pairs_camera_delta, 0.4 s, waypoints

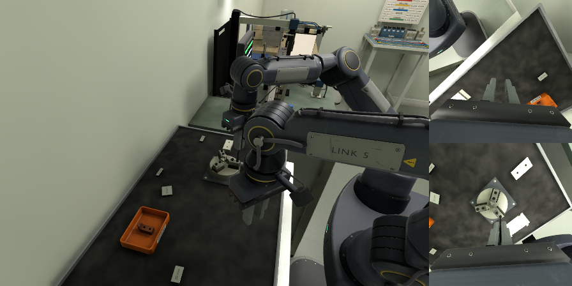R 75 5 729, -2 80 60, 79 -36 50, 4. L 83 153 511, -3 80 60, -87 27 -40, 20. Base. Camera 1530, 3 -80 -60

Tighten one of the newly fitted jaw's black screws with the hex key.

R: position x=-1 y=+2 z=+2 rotation rx=+1.0 ry=-31.9 rz=-23.9 grip=-4 | L: position x=+0 y=+0 z=+0 | base forward=+0 left=+0 turn_left=+0.0
